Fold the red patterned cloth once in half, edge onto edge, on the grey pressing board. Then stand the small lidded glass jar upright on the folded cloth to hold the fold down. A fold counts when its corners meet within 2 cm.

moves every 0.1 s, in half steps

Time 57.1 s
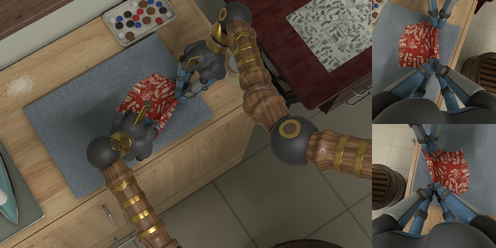C571 R504908414455579458493544590004t500490684i509502684m501514682r490499683e564815349 L482908389536579550590456505002t500508683i508498683m501487682r490500683e515868268

R505494497 L503492496e474490488
R509484491500502500500 L507482492500502500500e482494495
R514470484500504500500e484486477 L512468488500506500500
R517458476500506500500t500519490i478498488m499478487r521501488e477480462 L513456485502508499500
R522450472502508499500t500522489i474498486m499475485r524501486e478480455 L514448482500508500500e480490496
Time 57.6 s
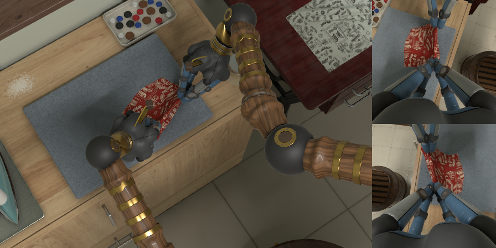C571 R506903412453579459495544590004t500490684i509502684m501514682r490499683e560812342 L483903387537579549590456502002t500508683i508498683m501487682r490500683e512867265

R525446470499508498500t500524488i471498484m499472483r527501484 L516440479500510500500e478488495
R525440470499508498500t500526486i468498482m499470481r530501482 L516436479500510500500e478490500
R525438470500508500500t500528485i466498480m499467479r533501480 L517436481499510498500
R524438471500508500500t500530484i464498478m499465477r536501477 L515436481499512498500
R522436472499508498500 L513438485500512500500
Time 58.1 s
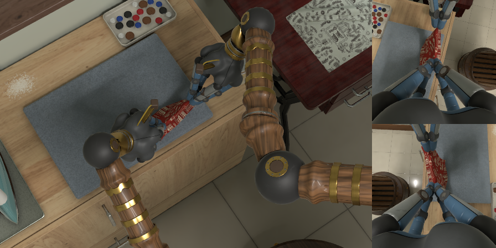C571 R512887404450579465503542590003t500491683i508502683m501514682r490500683e554806326 L487887381541579546590457494002t500508683i508498683m501487682r490500683e508865264

R515452481497506499500 L503454496500508500500
R494490510497504499500i464497478m500464476 L486494518
R475524535t500528485i466497479m500466478r534500478e507500550 L474532537499502498500
R468540544t500524488i471497484m500471482r529500483e511506559 L469544546
R468542544t500526486i468497481m500468479r532500480e515512559 L467542543
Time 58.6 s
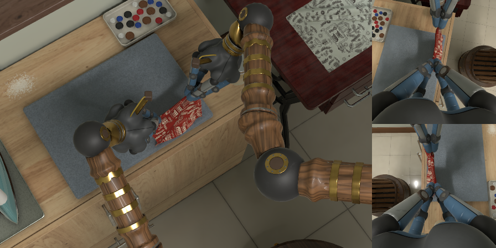C571 R509885407449579466508544590003t500491683i508503683m500514683r490500684e554804330 L483886386544579543589456490002t500508683i508498683m501487682r490500683e501861269

R469540542t500528485i466497479m500465477r534500478e518514560 L468540540
R468538540t500528484i464497478m500464476r536500476 L469538537
R468540540 L470538539
R469542542 L468540540
R470540544 L468540540
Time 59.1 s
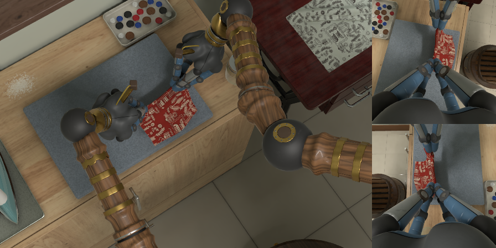C571 R499898418450579465507544589003t500491683i508503683m500514683r490500683e560808347 L473897398544579543589455489002t500508683i508498683m501487682r490500683e495854278

R473536540 L472536538
R477530531 L477530531
R483522524 L484522521
R490514516 L489514514
R495506509 L493506508
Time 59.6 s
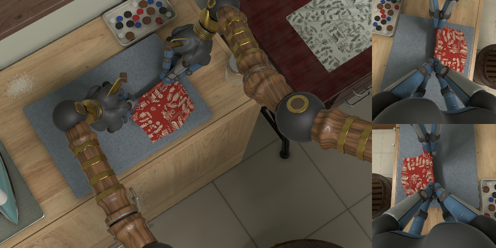C571 R493906427450579465508544589003t500491683i508503683m500514682r490500683e568811362 L467906406544579543589456490002t500508683i508498683m501487682r490500683e491847286

R499502503t500527485i466497480m500466478r534500478 L501502502
Rt500521489i475497486m500474484r526500485
Rt500518491i480497490m500479488r520500489
hold
hold
hold
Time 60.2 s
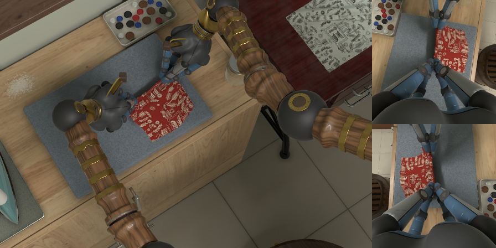C571 R492906428449579466508544590004t500491683i508503683m500514683r489500684e569811362 L466906406543579544589456490002t500508683i508498683m501487682r490500683e491847286

hold
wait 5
R510498493 L508498494
R514498487 L514498487
R520498481501498502500 L521500479500498500500
R524498477500496500500e494500487 L525500474
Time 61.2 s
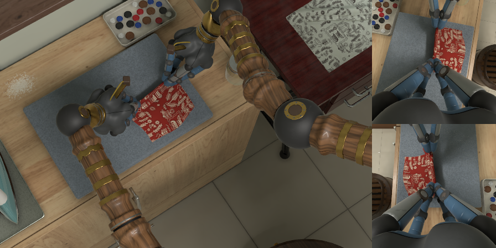C571 R495907425449579466507543590004t500491683i508503683m500514683r489500684e567812358 L469907403543579544589456491002t500508683i508498683m501487682r490500683e493850283

R527500473500496500500t500519491i478497489m500477487r522500488 L529500473500498500500
R526500472500496500500t500521489i475497487m500474485r525500486 L531500472500496500500
R529502473500496500500t500523488i472497485m500472483r528500484 L532502469500496500500
R529502473t500525486i469498482m500469480r531500481 L533502468
R527508473500498500500t500523488i472497485m500472483r528500484 L532504469500498500500
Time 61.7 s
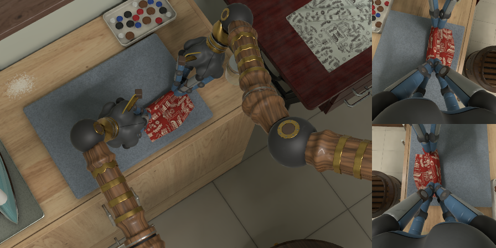C571 R502907417449579465504543590003t500491683i508503683m500514683r489500684e563814348 L477907395541579546590457493002t500508683i508498683m501487682r490500683e501859274

R524516477t500521489i475497486m500474485r525500485 L529510473
R514522487t500519491i478497489m500477487r523500488 L522520481
R504526498t500518491i480497490m500479488r521500489 L513528489
R495528509499498498500 L499532503
R490526516 L488528517
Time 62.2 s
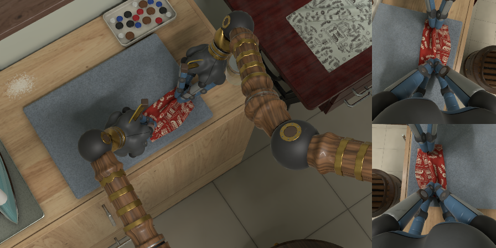C571 R503915416451579464503543590004t500490683i508503683m500514683r489500684e565817348 L479914392541579546590456494002t500508683i508498683m501487682r490500683e507863271

R484518517t500519491i478497489m500477487r522500488 L485520520
R486510511t500521489i475497486m500474485r525500485 L489514519
R491504509t500523488i472498484m500472483r528500483 L494504514
R494500505t500522489i474498486m500474485r525500485 L497502508
R499498503501502502500t500518491i479498489m500479488r521500489
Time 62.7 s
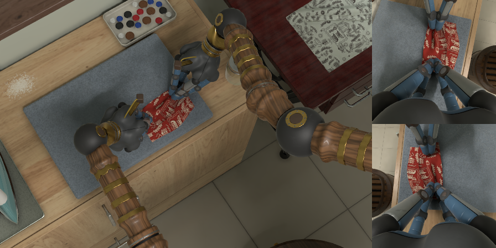C571 R499917419451579464503543590003t500491683i509503683m500514682r489500683e568818355 L476918397542579546590456494001t500509683i509499683m501487682r490500683e503860275

Ri480498489r520501489 L501498502i464502478m499534477r534500478
Rt500511495i486497493m500485491r514500492 Lt500480489i474501484m499525483r525500483
Rt500500498i503498499m500496495r502500495 Lt500495495i493501493m499508492r503500495
Rt500498494i511498498m500503496r493500496 Lt500504495i510501498m499496496r491500498
Rt500496494i511498495m500505497r489501498 Lt500507496m499495497r490500498
